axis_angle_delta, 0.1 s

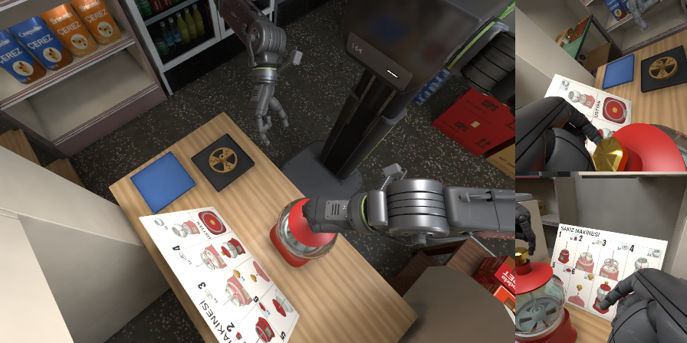R 443 -25 1162, -9 63 -77, 99 14 0, 37, tips 12 5 104, 12 74 106, 6 36 62, -9 34 55, -18 32 50. L 514 190 1166, 0 3 -100, -61 79 3, 17, tips 13 -19 104, 12 -60 105, 6 -38 53, -8 -34 48, -18 -34 43. Base. Camera 682 200 1667, -25 -31 -92, -77 64 -1

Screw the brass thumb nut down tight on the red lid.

right position: 0.0 0.0 0.0; gripper: 3.7; thumb: 0.0 0.0 0.0; index: 0.0 0.0 0.0; middle: 0.0 0.0 0.0; ring: 0.0 0.0 0.0; little: 0.0 0.0 -0.1
left position: 0.0 -0.1 0.0; rotation: -0.05 0.01 -1.00 30.5; gripper: 0.2; thumb: 0.0 -1.5 -0.4; index: 0.4 1.9 -0.5; middle: 0.0 0.0 0.0; ring: 0.0 0.0 0.0; little: 0.0 -0.1 -0.1
base: 0.0 0.0 0.0
